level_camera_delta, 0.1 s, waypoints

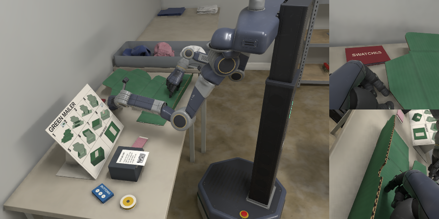R -6 795 1356, -24 96 13, -51 -1 -86, 49, tips 15 3 124, 15 91 126, 6 43 74, -10 41 66, -22 39 60. L -307 775 1247, 18 70 69, 97 0 -25, 2, tips 15 -34 124, 16 -59 125, 6 -44 75, -10 -40 66, -21 -39 60. Base. Camera 812, -4 56 83, 100 8 0

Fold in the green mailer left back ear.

R502520501499500497502t506498501i504500500m500500500r500500498l500500500 L510490540510508493501t500501499i500500499m500500500r500501500l500499500 B500500500
